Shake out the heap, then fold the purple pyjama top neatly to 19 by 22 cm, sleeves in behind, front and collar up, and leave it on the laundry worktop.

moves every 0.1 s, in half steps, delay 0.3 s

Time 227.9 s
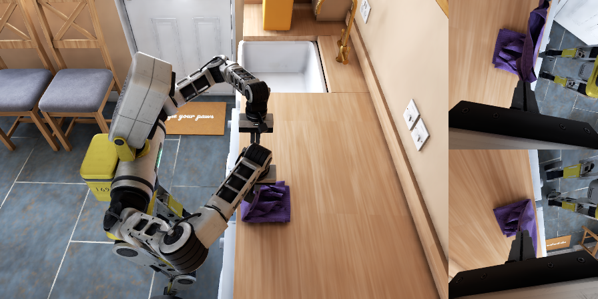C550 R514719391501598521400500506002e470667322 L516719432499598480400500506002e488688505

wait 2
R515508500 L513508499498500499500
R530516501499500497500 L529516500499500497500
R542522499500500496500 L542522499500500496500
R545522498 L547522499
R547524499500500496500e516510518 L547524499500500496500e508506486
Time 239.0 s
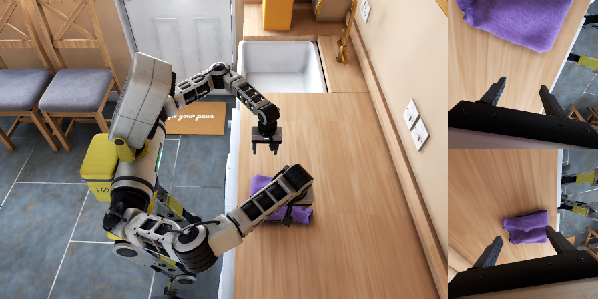C550 R537720375501598521400500506094e476674325 L530748455500600503400500506080e487699511

R501492498500500500505 L529422524496500500510
R500494500 L527426523496500500500
R500494500500500500506 L524430520494500499510
R500494500 L521438516494500499500
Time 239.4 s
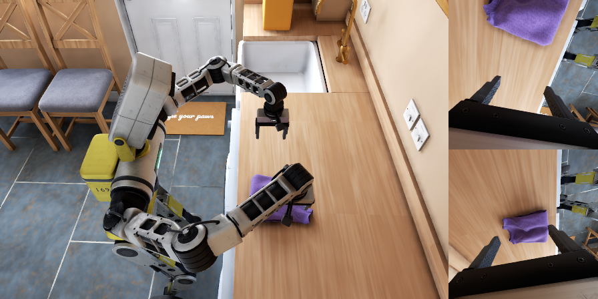C550 R537719375501598521400500506104e476673325 L535733460500600500400500506100e485693511

R501494498 L518450514496500500500
R501496498 L511472509
hold
L500500500500500500500
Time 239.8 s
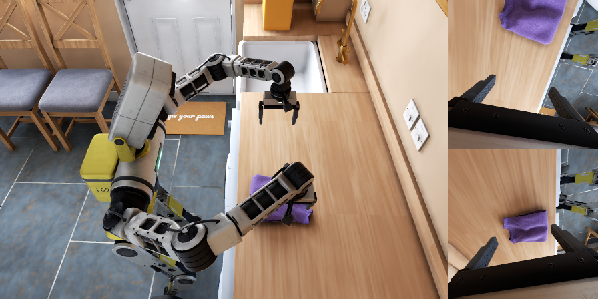C550 R537717374501598521400500506110e476673325 L540718464500600495400500506110e486687508

L500502500
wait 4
L502502501
hold
L500500500
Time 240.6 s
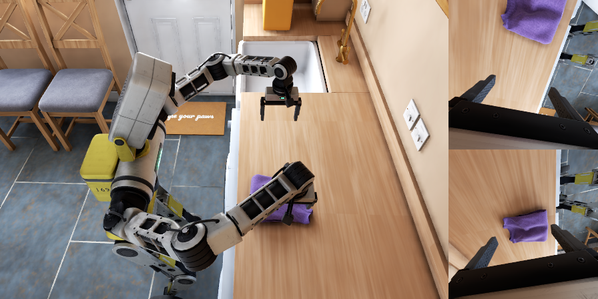C550 R537717374501598521400500506110e476673325 L541717465499600495400500506110e486687508

hold
hold
hold
hold
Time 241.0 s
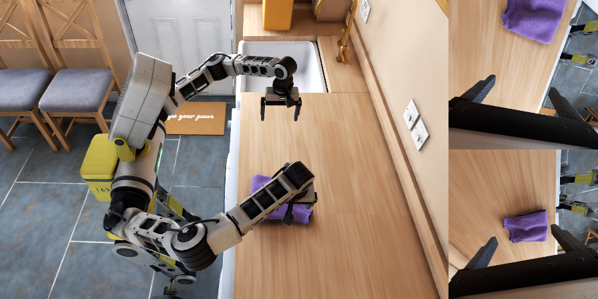C550 R537717374501598521400500506110e476673325 L541717465499600495400500506110e486687508

hold
hold
hold
hold
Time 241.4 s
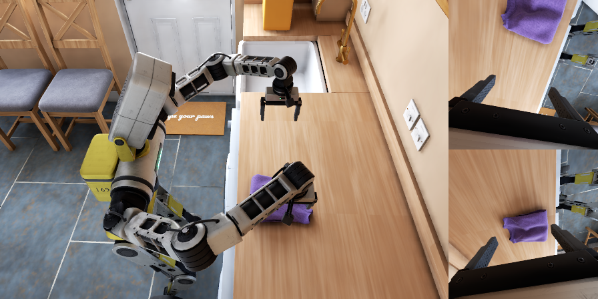C550 R537717374501598521400500506110e476673325 L541717465499600495400500506110e486687508

hold
hold
hold
hold
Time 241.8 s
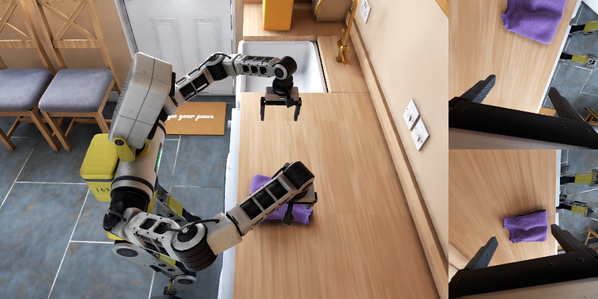C550 R537717374501598521400500506110e476673325 L541717465499600495400500506110e486687508

done
